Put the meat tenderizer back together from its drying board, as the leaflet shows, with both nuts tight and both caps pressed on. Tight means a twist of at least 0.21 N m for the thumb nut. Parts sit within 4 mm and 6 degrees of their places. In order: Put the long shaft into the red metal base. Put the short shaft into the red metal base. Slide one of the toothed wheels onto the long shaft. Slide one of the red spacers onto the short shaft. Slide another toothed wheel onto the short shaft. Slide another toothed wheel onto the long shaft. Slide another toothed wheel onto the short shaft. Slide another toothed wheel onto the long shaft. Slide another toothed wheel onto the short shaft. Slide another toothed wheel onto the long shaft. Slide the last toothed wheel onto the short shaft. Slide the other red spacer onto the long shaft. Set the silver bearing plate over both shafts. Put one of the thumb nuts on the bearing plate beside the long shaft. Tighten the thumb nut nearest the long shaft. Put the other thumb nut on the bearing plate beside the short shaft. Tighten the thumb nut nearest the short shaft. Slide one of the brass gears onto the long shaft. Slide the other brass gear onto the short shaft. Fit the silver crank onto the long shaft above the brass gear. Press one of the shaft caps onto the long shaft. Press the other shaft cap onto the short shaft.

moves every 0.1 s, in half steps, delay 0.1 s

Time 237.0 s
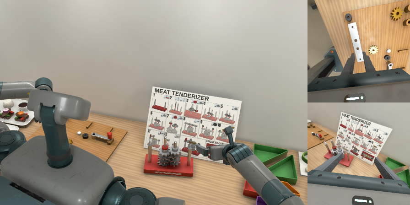C534 R569737523486555583599500516128e601695385 L393770565501600498535501594031e312697538

L474548503502492501500
L485544500
L491538498
L496530499
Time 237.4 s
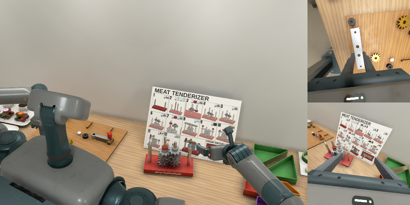C534 R569737523486555583599500516128e601695385 L387777566500600500530500595031e309699535

L498522499
L499516498
hold
hold
